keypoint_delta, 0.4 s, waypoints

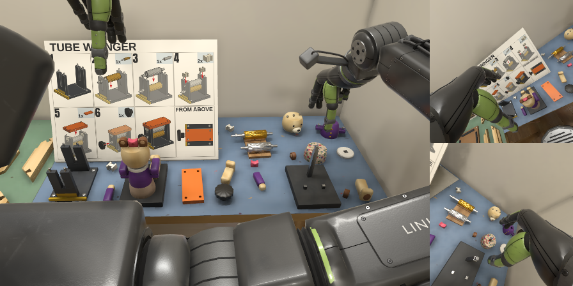R 238 383 583, 0 100 0, -4 0 100, 74, tips 15 5 125, 23 97 127, 6 93 125, -10 40 65, -21 39 59. L -158 185 459, 0 100 0, 4 0 -100, 96, tips 15 12 123, 21 -106 124, 4 -106 125, -13 -107 122, -28 -104 102. Camera 546, 0 62 78, 100 0 0

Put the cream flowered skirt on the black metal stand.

R506506511508499495494499504t500497499i501497498m500499500r500500501l500500501 L500500499
